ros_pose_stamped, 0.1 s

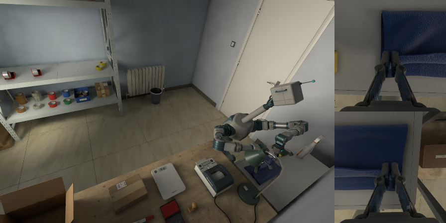R 529 -129 856, 27 6 -96, 20 -98 -1, 3. L 471 127 855, 27 6 -96, 20 -98 0, 3. Base. Camera 936 -1110 1941, -73 27 -63, 27 96 9
right_pose: {position: {x: 0.5294, y: -0.1294, z: 0.8558}, orientation: {x: -0.985, y: -0.099, z: -0.138, w: 0.017}}
right_gripper: {position: 0.0031}
left_pose: {position: {x: 0.4707, y: 0.1274, z: 0.8551}, orientation: {x: -0.985, y: -0.101, z: -0.136, w: 0.015}}
left_gripper: {position: 0.0032}
base: {forward: 0.0000, left: 0.0000, turn_left: 0.000}

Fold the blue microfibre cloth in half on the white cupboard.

right_pose: {position: {x: 0.5094, y: -0.1333, z: 0.8410}, orientation: {x: -0.986, y: -0.099, z: -0.134, w: 0.017}}
right_gripper: {position: 0.0017}
left_pose: {position: {x: 0.4505, y: 0.1239, z: 0.8402}, orientation: {x: -0.986, y: -0.101, z: -0.131, w: 0.015}}
left_gripper: {position: 0.0000}
base: {forward: 0.0003, left: 0.0000, turn_left: 0.000}
